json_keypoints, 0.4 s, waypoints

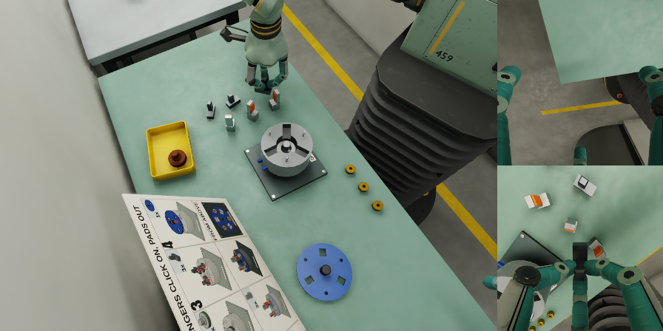R 370 -325 141, 0 0 -100, -99 13 0, 7, tips 0 -13 146, 11 6 145, -8 4 145. L 487 303 217, 0 0 -100, 0 -100 0, 142, tips 0 82 147, 71 -41 147, -71 -41 147. Base. Camera 731 3 689, -28 -34 -90, -68 73 -6
{"right": {"points": [369.6, -324.3, 260.7, 383.2, -326.3, 140.7, 356.3, -322.8, 140.7], "thumb": [0.0, -13.2, 145.8], "index": [11.0, 6.4, 145.3], "middle": [-7.6, 4.4, 144.6]}, "left": {"points": [487.3, 302.8, 337.2, 487.1, 222.0, 217.0, 486.9, 384.1, 217.4], "thumb": [0.0, 82.0, 146.6], "index": [71.1, -41.0, 146.5], "middle": [-71.1, -41.0, 146.5]}, "base": [0.0, 0.0, 0.000]}

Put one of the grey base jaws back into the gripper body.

{"right": {"points": [432.4, -176.5, 298.8, 441.7, -179.9, 178.8, 422.5, -174.1, 178.8], "thumb": [0.0, -0.2, 138.8], "index": [0.0, -6.6, 136.3], "middle": [0.3, -0.3, 139.8]}, "left": {"points": [487.0, 303.6, 337.3, 486.8, 222.6, 217.2, 486.6, 384.7, 217.4]}, "base": [0.1, 0.0, 0.000]}
